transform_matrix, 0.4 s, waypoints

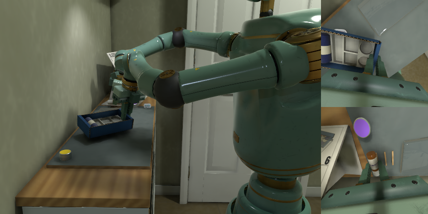R 628 -405 42, 23 -18 -96, 1 98 -19, 22. L 543 -106 58, 19 -18 -96, -78 -63 -4, 9. Base. Camera 425 818 349, -1 -96 -26, -100 1 1
right matrix: -0.974 0.007 0.225 0.628 -0.035 0.982 -0.184 -0.405 -0.222 -0.187 -0.957 0.042; gripper: 0.022
left matrix: 0.601 -0.775 0.193 0.543 -0.754 -0.631 -0.183 -0.106 0.264 -0.035 -0.964 0.058; gripper: 0.009
base: 0.000 0.000 0.000

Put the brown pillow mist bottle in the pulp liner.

right matrix: -0.974 0.007 0.225 0.625 -0.036 0.982 -0.185 -0.400 -0.222 -0.188 -0.957 0.057; gripper: 0.016
left matrix: 0.614 -0.771 0.171 0.544 -0.764 -0.634 -0.117 -0.106 0.198 -0.059 -0.978 0.068; gripper: 0.006
base: 0.000 0.000 -0.001
